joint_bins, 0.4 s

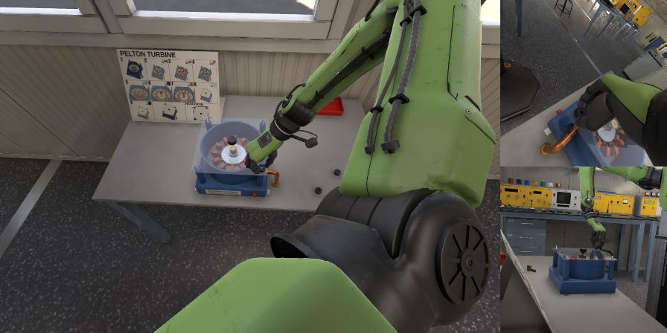R joints -55 122 114 14 57, 373 -293 177, 3 -8 -100, 27 96 -6, 18, tips 15 30 124, 24 63 125, 5 62 125, -10 41 57. Torso joints 745. Base. Head -37 57. Camera 106 -43 746, 43 -33 -84, -61 -80 0

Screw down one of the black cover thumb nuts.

134 106 137 103 163 8 128 128 128 128 128 128 128 128 128 127 129 127 128 128 128 128 128 128
